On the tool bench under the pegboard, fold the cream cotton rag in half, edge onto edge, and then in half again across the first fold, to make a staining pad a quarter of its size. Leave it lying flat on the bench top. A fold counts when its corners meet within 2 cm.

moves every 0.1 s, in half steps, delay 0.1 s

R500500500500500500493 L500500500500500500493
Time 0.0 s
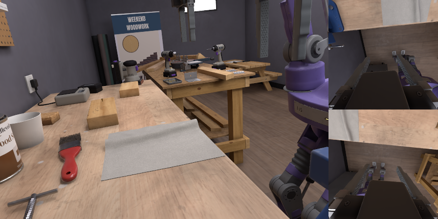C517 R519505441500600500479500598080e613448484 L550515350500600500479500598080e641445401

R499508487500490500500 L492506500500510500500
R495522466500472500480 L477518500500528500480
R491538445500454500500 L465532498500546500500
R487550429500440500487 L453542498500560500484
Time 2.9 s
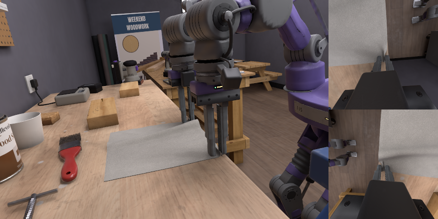C517 R511558398500600500402500479008e590470459 L521558350499600500598501521009e610462389

R487506496 L487506496
R486506497500500500500 L486506497
R489506497 L489506497
L493506498
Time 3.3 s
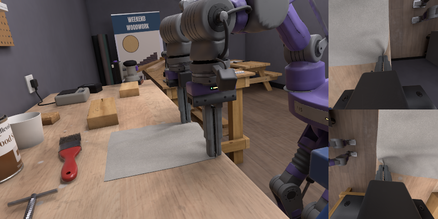C517 R509558397500600500402500479003e589472458 L519558349500600500598500521003e609463388

R494506497500500500490
hold
R496506499
hold
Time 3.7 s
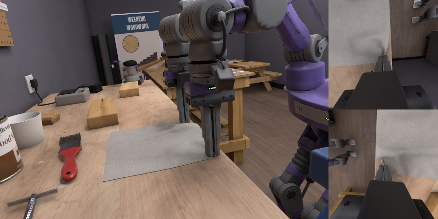C517 R508558397500600500402500479002e589473458 L518558349500600500598500521003e609464388

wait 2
R497502500 L496502499500500500500
R497480500500500503500 L496480499499500501500
R499452501498500507500 L499454499499500504500
R503428503496500513500 L503428497498500507500
R501414504494500520500 L504414496497500511500
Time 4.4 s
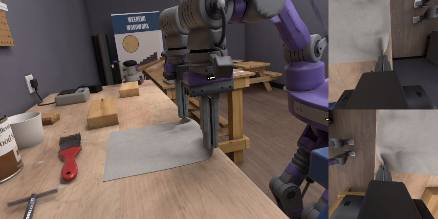C517 R508552397496600499402496479002e590470459 L518552349498600499598502521003e610462389

R500410506495500524500 L503410497497500514500
R499412504497500523500 L500412497497500514500
R496416501495500521500 L496416496498500513500
R489428500494500520500 L492428494497500511500
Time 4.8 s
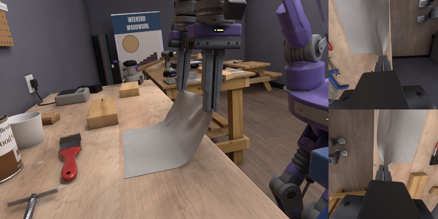C517 R508535398482598497404482479002e599460465 L518535348490599498597511521003e618456392

R475468497495500518500 L476468492498500510500
R459512492498500516500 L458512491498500510500
R445548486497500511500 L442548486
R439566486497500508500 L439566486499500504500
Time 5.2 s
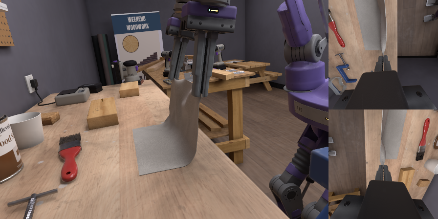C517 R501528397468595494407468480002e602458467 L512528346482598496596519520003e619455392

R445572489 L446572488
R456568492499500504500 L456570492500500503500
R469560494 L466560494
R477548494 L476546495
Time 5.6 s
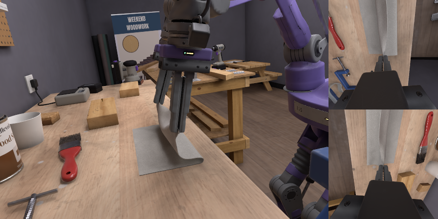C517 R491543395465593492409464481002e594465462 L501543344480598496596520520003e609464388

R489526497 L489526497
R497508500
L500500500
hold
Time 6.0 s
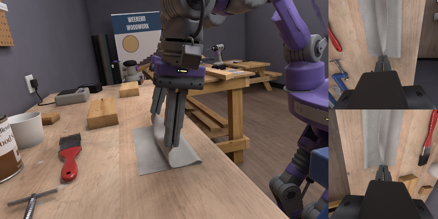C517 R488548394465593492409464481002e591468461 L499548343480598496596521520003e605467386

L500500500
hold
R486504500 L487506498
R459516498 L459518492
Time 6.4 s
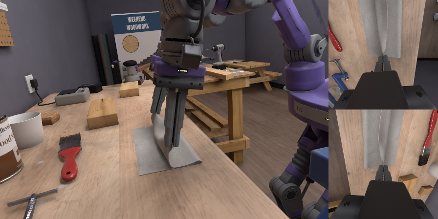C517 R488548394465593492409464481002e591468461 L499548343480598496596521520003e605467386

R443526496 L444528490
R452530496500502500500 L452532491
R473524498 L472526494
R489518500 L487518498
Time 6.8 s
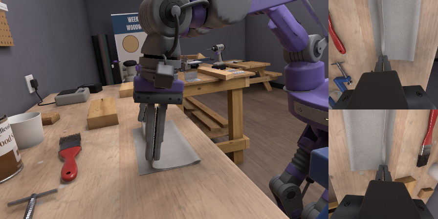C517 R478553394465594492408465481002e585477458 L489554342480598496596520520003e598477384

R494512500501500501511 L494512500499500501511
hold
hold
hold
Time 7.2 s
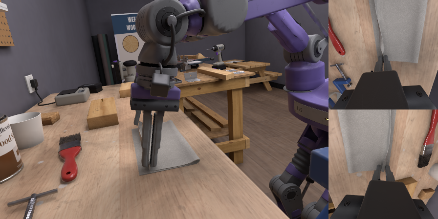C517 R477555394465593493409464481013e583480457 L487556341480598495596521520004e596480383

hold
hold
hold
hold
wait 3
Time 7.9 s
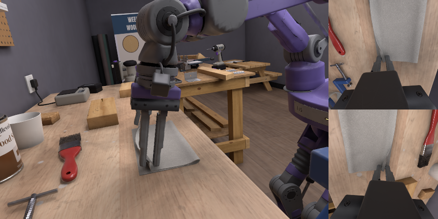C517 R477555394465593493409464481013e583479457 L488556341480598495596521520014e596480383

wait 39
R493500498 L493500498
R479498495 L479498495
R468500492 L472500494
R469506494 L472506494
R480508497 L480508497
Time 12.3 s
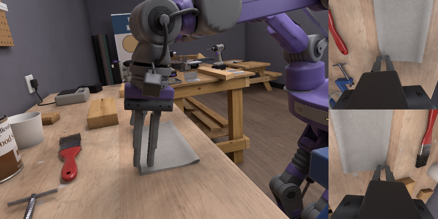C517 R475555393465593493409464481013e581484455 L485556341480598495596521520014e593484382

hold
hold
hold
hold
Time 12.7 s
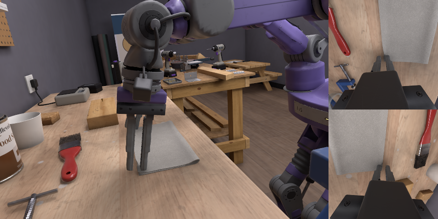C517 R471556392465593493409464481013e579488455 L482557340480598495596521520014e591488382

R510472507 L499492499
R524444519500500500513 L501480499501496499503
R546432539 L506470500504478499500
R567434558500500500524 L510468502507454499509
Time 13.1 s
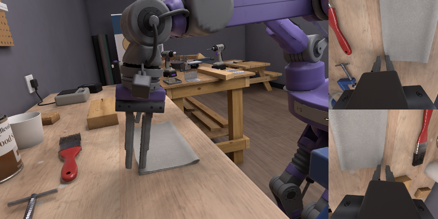C517 R473550394465593493409464481017e581482456 L481555340480598496596520521014e591489381

R581442569 L514466503510436499500
R588450574499500499516 L518468505511424497505
R589458575 L525474503513420496500
R589464578501500499516 L528482503513418496506
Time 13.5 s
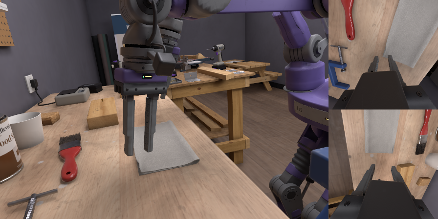C517 R487539406464593493409464481048e597460469 L484549340483598494582517555028e591487382

R590468577 L532488502511418497500
R590470577501500499510 L534496503511418497500
R592472578 L535506505513420496500
R592474578 L531512503513422496500
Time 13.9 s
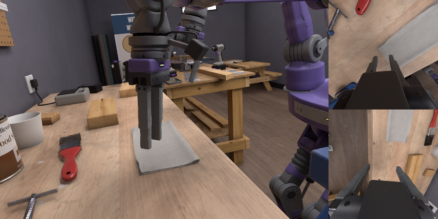C517 R509530424465593493409464481080e617447483 L491545341489599495529508595034e594482383

R592476578 L520514503509436497500
R588478577 L510514502507456499500
R570484561 L503510500504478499500
R547490541 L501504499
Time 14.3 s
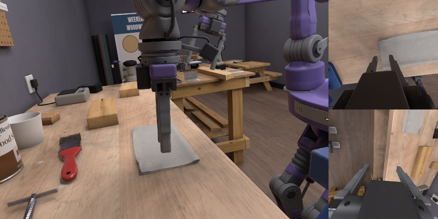C517 R529525441465593493409464481080e638442496 L496548342493600498483501598034e596479383

R524496519
R507498507 L500500500500500500500
R500500500
hold
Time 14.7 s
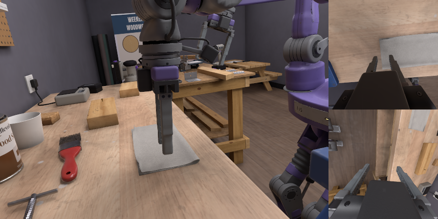C517 R536524447465593493409464481080e646442500 L496548342493600499479500598034e596479383

hold
hold
L499528501
L499554501
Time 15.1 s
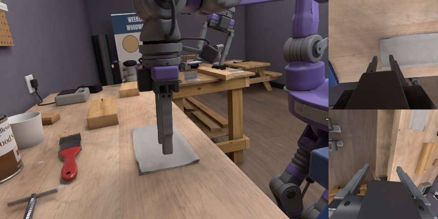C517 R536524446465593493409464481080e646442500 L496549342493600499479500598034e596479383

L499550501
L500530500
L500516500
L500510500500500500489
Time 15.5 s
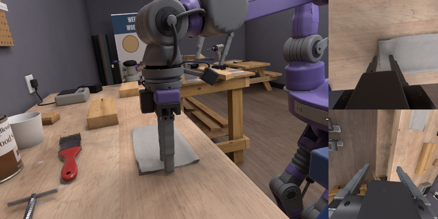C517 R536524446465593493409464481080e646442500 L496558342493600499479500598034e595480383

L499506504
L498506510500500500478
L497506511
L496506510499500499494
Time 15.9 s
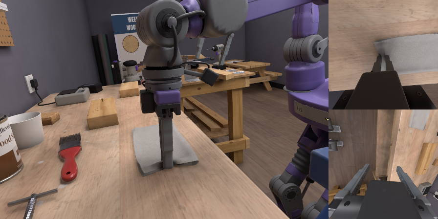C517 R536524447465593493409464481080e646442500 L496558344493600499479500598011e595480383

L496506513500500500495
L496506513
hold
L496506507
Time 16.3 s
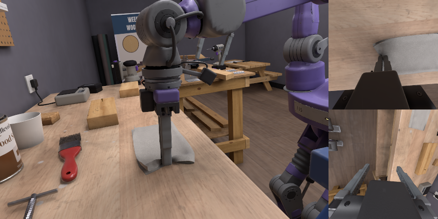C517 R536524446465593493409464481080e646442500 L495558345493600499479500598004e595480384

hold
hold
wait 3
L497482506
L495456515
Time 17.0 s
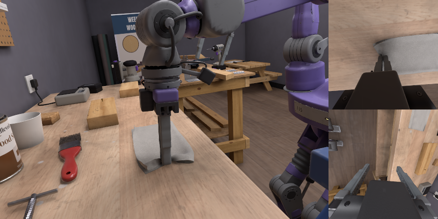C517 R536524446465593493409464481080e646442500 L495558346493600499479500598004e595480384

L491432534
L489422552
L486438572
L481462582
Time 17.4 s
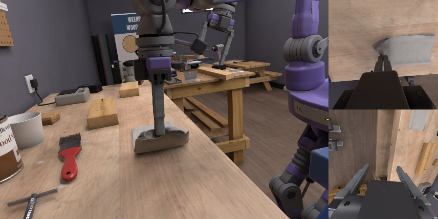C517 R536524446465593493409464481080e646442500 L493545353493600499479500598004e596477387

L479494587
L480520586
L484540579
L486548569
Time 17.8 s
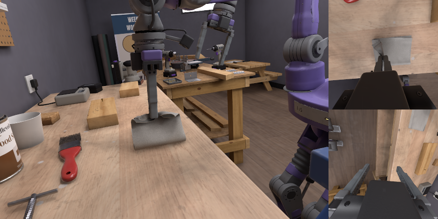C517 R536524446465593493409464481080e646442500 L489544373493600499479500598004e595475394

L489544555
L491536542
L492524530
L495516518
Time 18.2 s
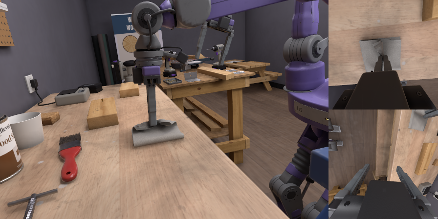C517 R536524446465593493409464481080e646442500 L487552384493600499479500598004e594476399

L498508510
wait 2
L500500500
L499500501
L498502507
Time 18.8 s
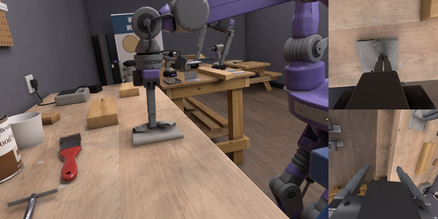C517 R536524446465593493409464481080e646442500 L487554386493600499479500598004e593477400

L498504513
L497504517
L495504515500500500513
L498504510
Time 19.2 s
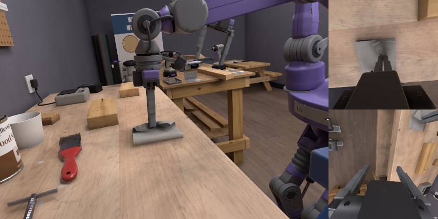C517 R536524446465593493409464481080e646442500 L486554388493600499479500598004e593477401

L500502503
hold
L500500503500500500505
L497500517
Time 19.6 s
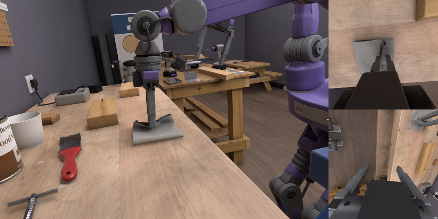C517 R536524446465593493409464481080e646442500 L486555390493600499479500598017e593478401

L492500532
L491500542
L491502542
L494508528
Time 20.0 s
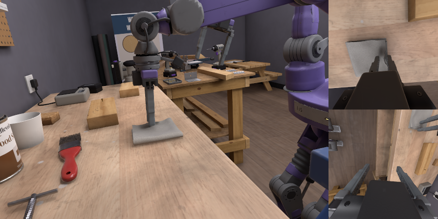C517 R536524446465593493409464481080e646442500 L485555396493600499479500598022e592478403

L497514514
L500512503
hold
L500500500
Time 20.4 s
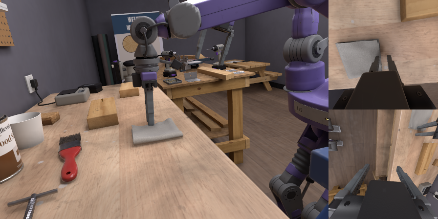C517 R536524446465593493409464481080e646442500 L484557400493600499479500598022e591479405

hold
L500498500500500500513
L503482497
L510464490500500500540
L533458471498500507530
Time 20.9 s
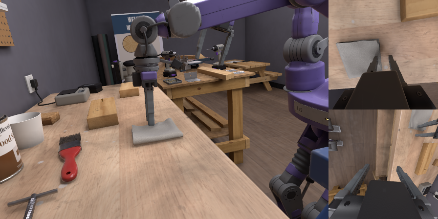C517 R536524446465593493409464481080e646442500 L484556400493600499479500598035e592479405

L558464450497500514531
L569484442
L563506447
L535526470500500500500
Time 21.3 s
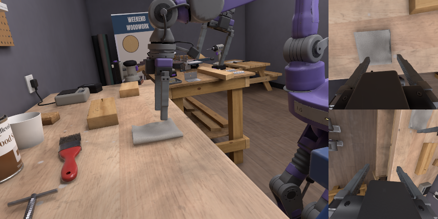C517 R536524446465593493409464481080e646442500 L494549391487599497479500598080e604465402

L512536489
L500534500
L500528500
L500516500
